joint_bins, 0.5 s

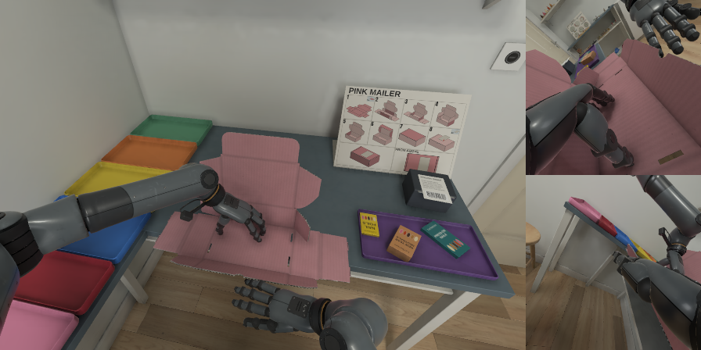R joints -19 14 -36 128 35 -64 -43, 340 20 770, 8 26 -96, 30 91 27, 29, tips 58 103 74, 33 143 97, 6 153 102, -22 142 99. L joints 47 56 -59 93 101 -55 -58, 551 144 797, 1 -2 -100, -3 100 -2, 96, tips 18 10 122, 29 -105 124, 6 -110 124, -18 -107 121. Torso joints 639. Base. Head 9 41. Camera 131 13 1402, 74 11 -66, 15 -99 0

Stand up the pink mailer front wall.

150 125 132 129 123 103 147 77 128 128 128 128 128 128 128 128 128 127 130 125 128 128 128 128 128 128 128 229 127 128 128 128 128 128 128 131 128 128 128 128 128 128 128 128 128 128
